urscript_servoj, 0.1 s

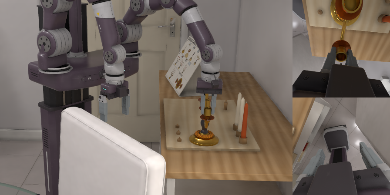R joints -14 7 42 114 0 17 14, 327 -123 196, 0 0 -100, 0 -100 0, 94. L joints 0 39 25 78 0 39 128, 515 188 186, 0 0 -100, 79 62 0, 29. Torso joints 811. Base. Camera 1423 -1092 751, -66 68 -32, 71 70 2
servoj([-0.2420, 0.1267, 0.7298, 1.9931, -0.0004, 0.2923, 0.2423]) # right
rq_move(0) # right
servoj([-0.0025, 0.6738, 0.4291, 1.3593, 0.0008, 0.6792, 2.2354]) # left
rq_move(177) # left
set_torso([0.811])
set_base([0.000, 0.000, 0.0000])

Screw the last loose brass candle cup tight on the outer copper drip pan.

servoj([-0.0019, 0.6741, 0.4298, 1.3569, -0.0009, 0.6815, 1.6953]) # left
rq_move(254) # left
